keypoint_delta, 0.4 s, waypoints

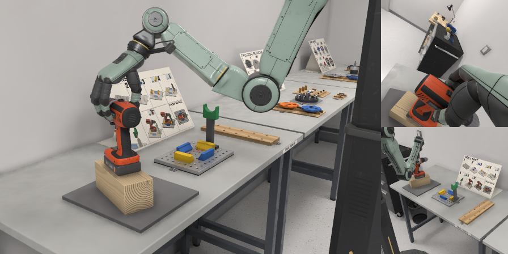R -184 279 1014, 0 100 0, -83 0 -56, 46, tips 20 22 149, 27 88 150, 5 87 150, -16 86 146. Base. Camera 527, 1 30 95, 100 -2 0

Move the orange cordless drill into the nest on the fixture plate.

R524473539490499486507499515t502536490i499478495m500490497r500495499 B500500500
